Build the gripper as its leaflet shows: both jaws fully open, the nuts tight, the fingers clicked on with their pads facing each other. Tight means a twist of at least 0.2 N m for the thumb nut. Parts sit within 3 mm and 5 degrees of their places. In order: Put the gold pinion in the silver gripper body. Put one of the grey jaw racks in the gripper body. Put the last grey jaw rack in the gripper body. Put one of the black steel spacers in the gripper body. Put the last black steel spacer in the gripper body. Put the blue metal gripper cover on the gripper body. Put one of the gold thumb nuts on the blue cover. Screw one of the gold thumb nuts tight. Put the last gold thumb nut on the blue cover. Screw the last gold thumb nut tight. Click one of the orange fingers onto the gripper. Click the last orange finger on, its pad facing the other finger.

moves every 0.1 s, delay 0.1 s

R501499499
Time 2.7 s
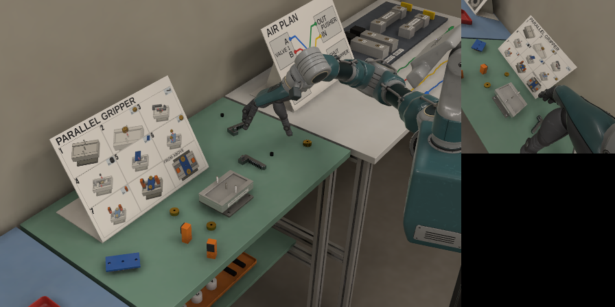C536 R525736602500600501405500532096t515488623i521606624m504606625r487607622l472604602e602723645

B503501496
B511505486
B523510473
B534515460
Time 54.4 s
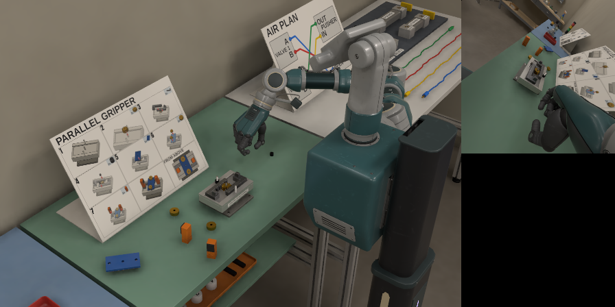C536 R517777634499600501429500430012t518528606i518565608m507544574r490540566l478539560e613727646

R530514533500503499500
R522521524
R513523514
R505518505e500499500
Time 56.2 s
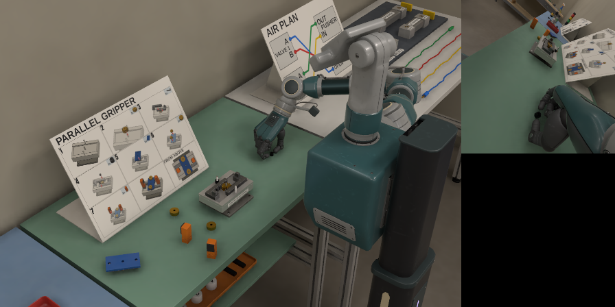C536 R531793650500600501426500433012t518528606i518565607m507544574r490540566l478539560e621728643

hold
Ri499501500
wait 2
R500500499t500505500i500496501
hold
Ri501495500
Rt500502500i501495500
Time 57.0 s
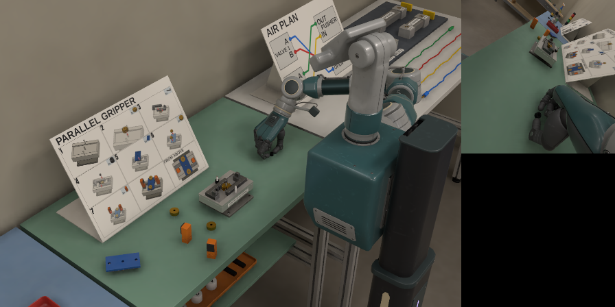C536 R531793650500600501426500433007t518531606i518563608m507544574r490540566l478539560e621728643

Ri501495500
Rt500502500i500496500
R500501499t500499500i499500500
Rt500502498i500498499m500500499r500500499l501501499
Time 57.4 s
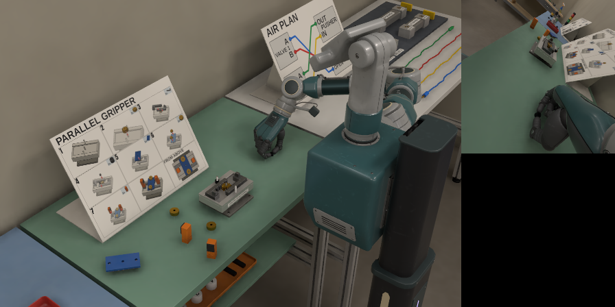C536 R531793650500600501426500433003t517533607i519558608m507544574r490540566l478539560e621728643

Rt501505497i501496498m500500497r500500497l501500497
Rt501506497i501495497l501500497
Ri501494498m500500497r500500497l501500497
R501500499t501506498m500500497r500500497l501501497
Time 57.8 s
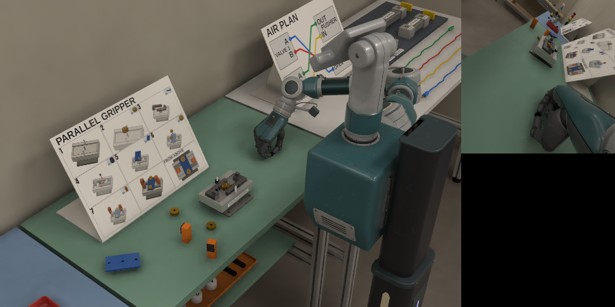C536 R531793650500600501426500433001t518535605i519557607m507544572r490540564l479539557e621728643

Rm500500497r500500497
Ri501493498m500500497r500500497l500500498
Ri501493497m500500497r500501497l500500498
hold
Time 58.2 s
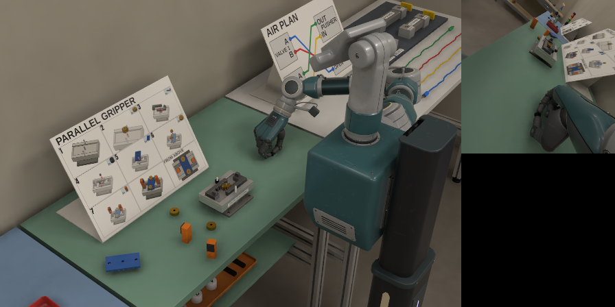C536 R531793650500600501426500433001t518535606i519557607m507544568r490540560l479540554e621728643

Rm500500497r500501498l500501498
hold
hold
R500495499m500501498r500501499l500501499
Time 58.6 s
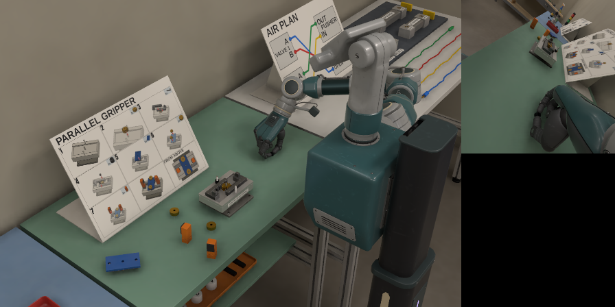C536 R531793650500600501426500433001t518534606i519557607m507544564r490541557l479541552e621728643

R500488497
R495478489500499500500
R490474478t500504498i501495498r499501499
R484477466t500502499i501497499m500500501
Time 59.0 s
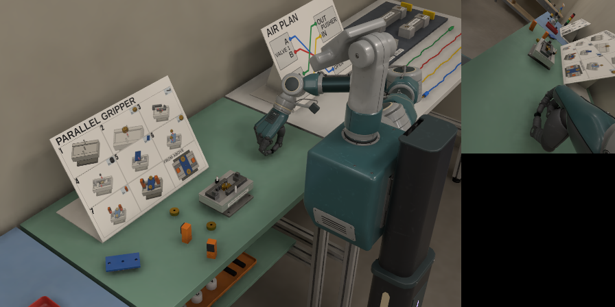C536 R531789648500600501426500433001t518534606i519556607m507545562r490542557l478541551e622727643

R480482458m500500502r500500501l500500501
R478484454500499500500l501500502
R478485453m500499502r500500502l501499502e483501505
R478485453
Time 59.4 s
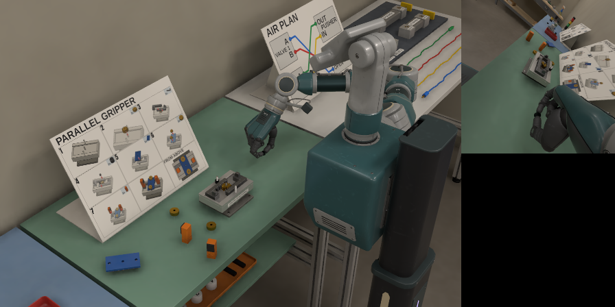C536 R523780632500600501427501432002t518534606i519557608m507545564r490542557l478541552e618727644

R478485454
R479485454499499500500t500503499i500496498
R479485453
R478485453r500500499
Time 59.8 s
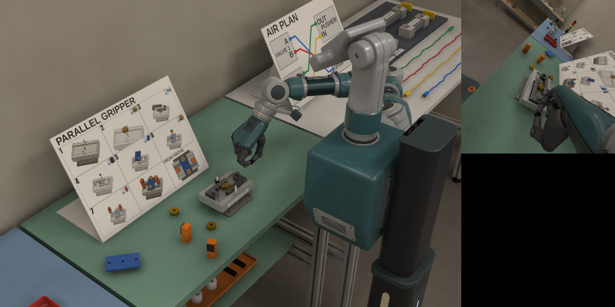C536 R513774613500600501427501431001t518534606i519557608m507544565r490542558l479541553e608728646

R479487455500499501500m500501499l500501499
R483498463e470504500
R488509473i501496497r500501499
R494514485i501495497m500500499
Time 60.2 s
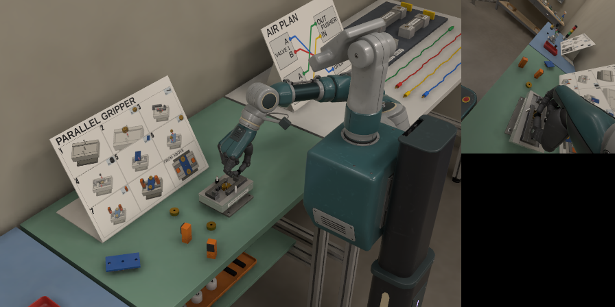C536 R504770595500600501428500430002t517534606i518557608m507545565r490542558l478541552e593731647

R499513494t501504498l500500499
Rm500500499r500500499
R500502499
hold
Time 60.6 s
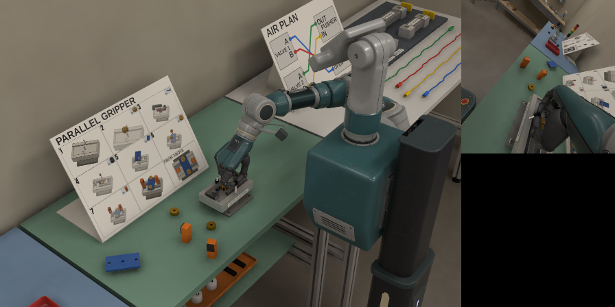C536 R503775591500600500428500431002t518534606i519556607m507545564r490543557l478542551e590733647

R500500499m500500499
Rt500505498
hold
Ri501495497
hold
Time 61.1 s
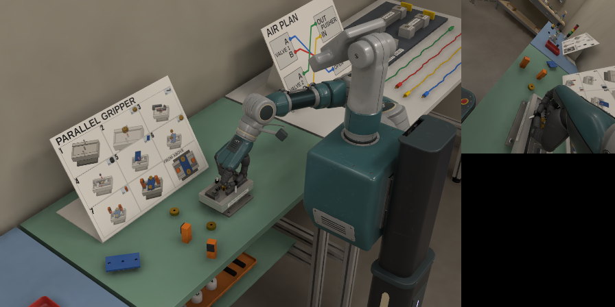C536 R503775592499600500428500431002t517534606i519556607m507545563r490543556l478542551e590733647

Ri501494497
hold
R500501498t501506498
hold
R500502499
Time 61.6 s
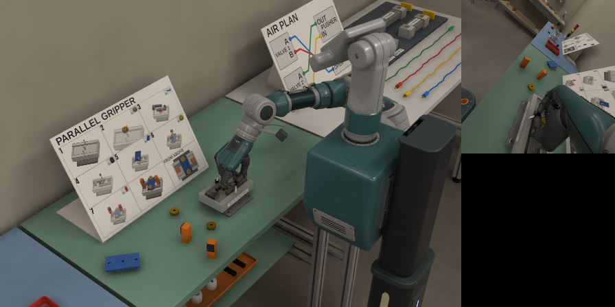C536 R503776591499600500428500431001t517534606i519556607m507545562r490543556l478542551e590733647

R501502499
R501503499t501506497
R500504498i501493496
R500504499
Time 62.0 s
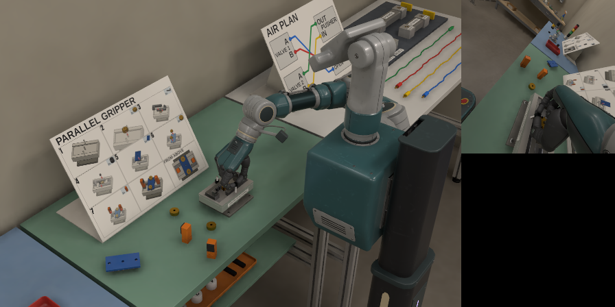C536 R503777592499600500428500431001t517534606i519556607m507545562r490543556l478542551e591734646

hold
hold
hold
R500500498
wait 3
R500503499
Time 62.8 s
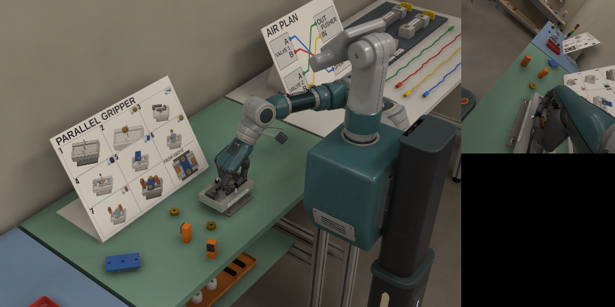C536 R503778592499600500428500431001t517534606i519556607m507545562r490543556l478542551e591734646

R500507499
R500509498
R500508498
hold
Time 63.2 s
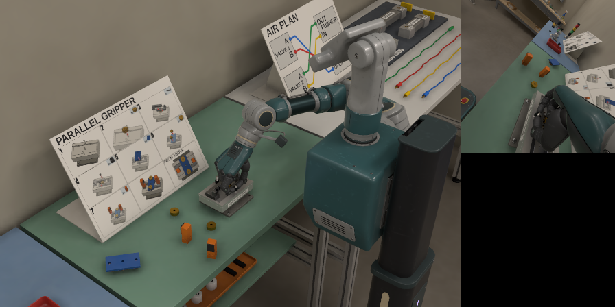C536 R503781591500600500428500431001t517534606i519556607m507545562r490543556l478542551e591735646

hold
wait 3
Rt501503499i501497498
Rt500499500i500499500
Ri500501500
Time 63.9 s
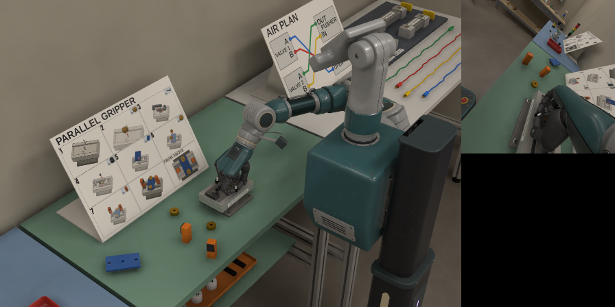C536 R503781591499600500428500431002t518534606i519556607m507545562r490543556l478542551e591736646

Rt500498500i500502500
Rt500498500i500503500
Rt500497500i499503500
Rt500495500i499508500m500499504r500499502l501498502
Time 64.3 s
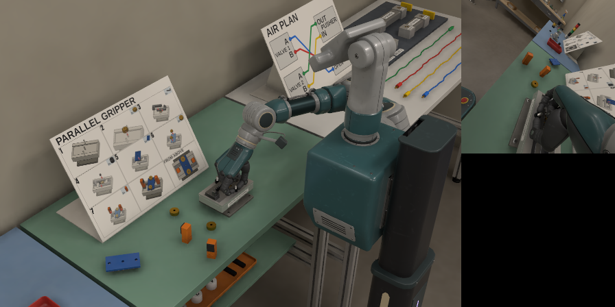C536 R503781591499600500428500431005t518532606i519558607m507545562r490543556l478542551e591736646

Rt500498500i499508501m500499506r500498506l501497503
R500500499i499507501m499500507l500499505
Ri499505501m499500506l500500504
R500497499m500500505r500500502l500500502
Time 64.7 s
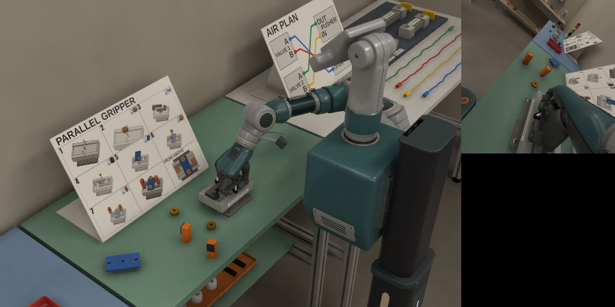C536 R503781591499600500428500430011t517528606i518566607m506544568r490541561l478539555e591736646

R500492499i499502501r500500502l500500502
R500484499m500500502r500500502
R500476499i500498500r500500502l501500502
R500475498i500497500r500500502
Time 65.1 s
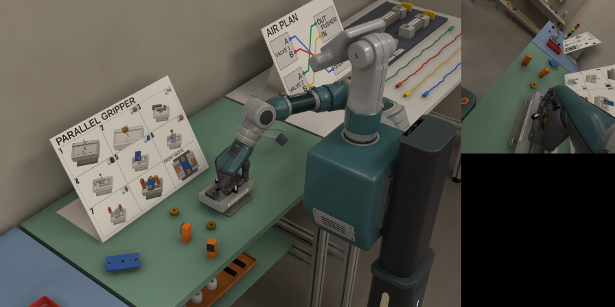C536 R503778592499600500428500431013t518529606i517569608m506544573r490541564l478539558e591735646

R500480498l501500501
R501488498l500500501
hold
R500499499
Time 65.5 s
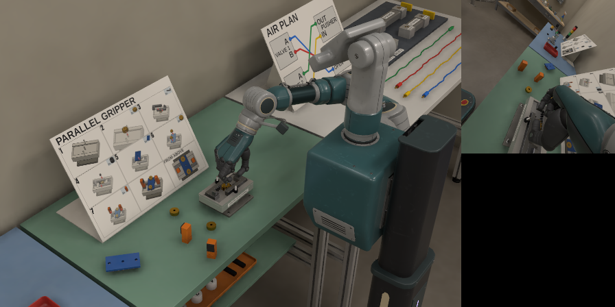C536 R503769591499600500428500431011t518529606i517566608m506544574r490541566l479539559e590731647

hold
hold
Rt500499501i500500502m500500501
Rt501494508i499508510m500501510
Rt500480517i501522517m499509532
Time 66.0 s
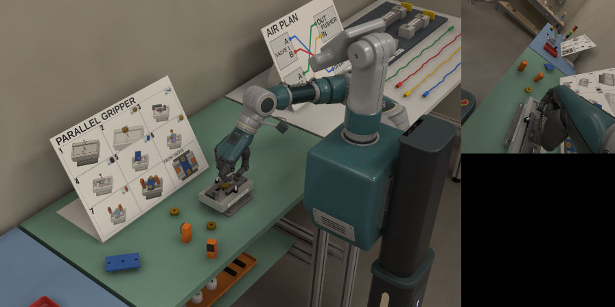C536 R503769591499600500428500431012t518528607i517567610m506543575r490541566l479539560e590731647

Rt499469516i505533513m498537547
Rt500468507i504526504m501559537
Rt498480499i505511499m501544517
Rt498491498i503505499m502527501
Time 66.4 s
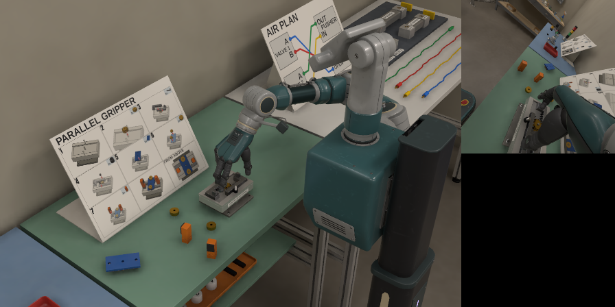C536 R503769591499600500428500431088t518493625i521601626m505590626r490541566l479539560e590731647

hold
Rm500506499
hold
R500498499t500502501i500498501m500497500
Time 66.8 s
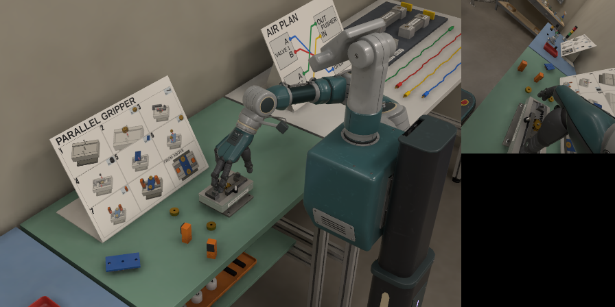C536 R503769591499600500428500431096t515488623i523605624m506606625r490541566l479539560e590731647

R499493498t500503501i500495501m500498500
R497488496t500508502i500493502m500496500r500500498l500500498
R487486487500503499500t500501500i501500500m500499500r500499500l501500500e480493500
R475487477500506499500r500500501l500500501
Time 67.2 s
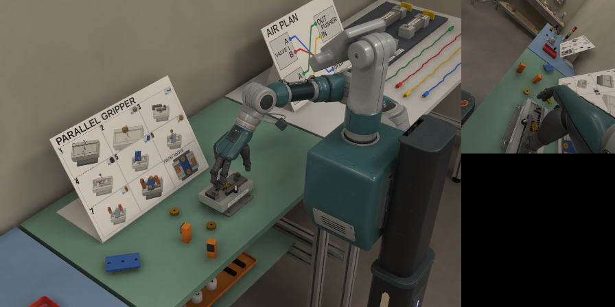C536 R502766591499600500428500431093t516494625i523600626m506603625r490541565l478539559e588730647

R464495467500509500500r500500501l500500501
R459503462500510500500i500501500
R457507460500511500500
R456507460501511500500
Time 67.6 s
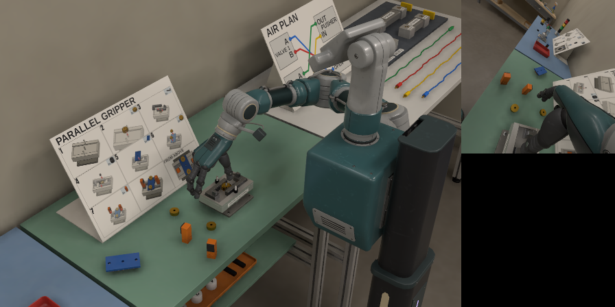C536 R486765577501600500419501441096t515491624i524603625m506603625r490540566l478539560e569730644

R456507460501511501500
R456507460500511501500
R456507461500511501500e454502467
R456508461500511501500
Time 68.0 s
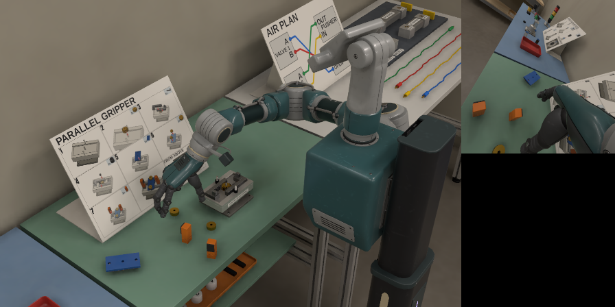C536 R467768561501600500411501455096t515491624i524603625m506603625r490540566l478539560e546733632

R456508461500511501500
R456508460501511501500
R456507460501511501500e462486455
R458509462500510501500e465478455
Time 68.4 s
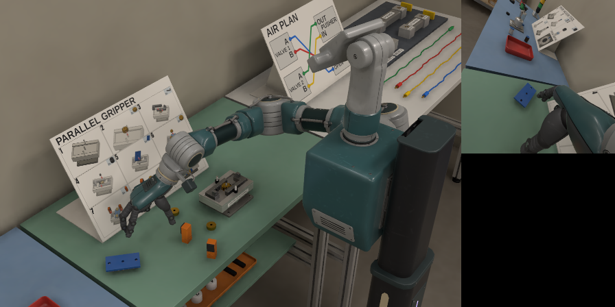C536 R448771544501600501405501470096t515491624i524603625m506603625r490540566l478539560e528733614

R465515470500509501500e475490459
R474523478500507501500e485505466
R486523489
R496517497
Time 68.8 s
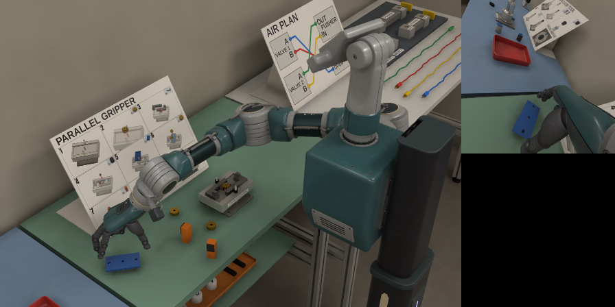C536 R434778532501600501402501481096t515491624i524603625m506603625r490540566l478539560e516729597

R501509501
hold
R501501500
hold
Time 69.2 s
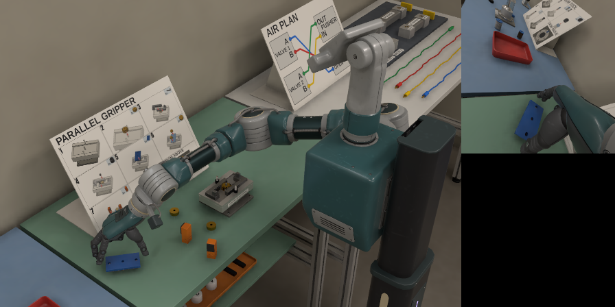C536 R433782532500600501402500481096t515491624i524603625m506603625r490540566l478539560e516731595

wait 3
R501499500
R502499501
hold
hold
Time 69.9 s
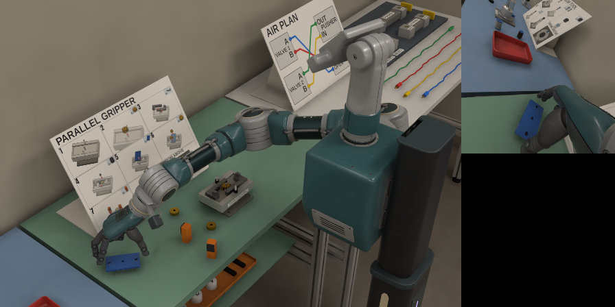C536 R433782532500600501402500481096t515491624i524603625m506603625r490540566l478539560e516731595

hold
R501504501
R501509502
R501511502
R501510501
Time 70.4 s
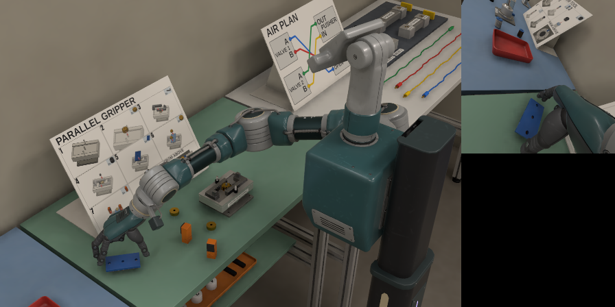C536 R433784533500600501402500481096t515491624i524603625m506603625r490540566l478539560e517732596

R501506500
hold
hold
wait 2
R500500498t500508501i500496500m500495500
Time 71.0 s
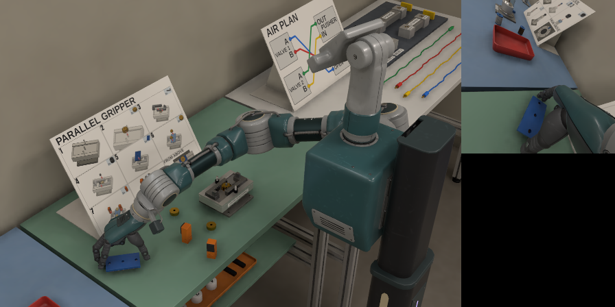C536 R433787533500600501402500481096t515491624i524603625m506603625r490540566l478539560e517734596

R500501497
Ri500496500m500495500
Rt499504500i500496500m500495500
Rt499504500i500495500m500495500
Rt500501500i500496500m500499500
